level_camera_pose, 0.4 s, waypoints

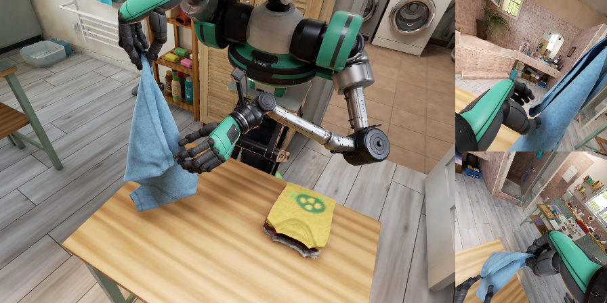R -135 254 488, -6 100 0, -99 -6 -8, 0, tips 16 45 122, 22 57 126, 4 55 124, -12 50 122, -28 53 109. L -75 448 456, -91 42 -6, 0 14 99, 41, tips 15 -19 124, 21 -75 125, 4 -75 125, -13 -75 122, -28 -78 110. Base. Camera 745, 4 70 71, 100 -6 0
R466563372494600500401494492000t500500500i500500500m500500500r500500500l500500500 L481612364409542494500514599041t500500500i500500500m500500500r500500500l500500500 B500500500

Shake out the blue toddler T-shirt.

Rt501516492i498484494m500495498 L476615363409542494500514599041
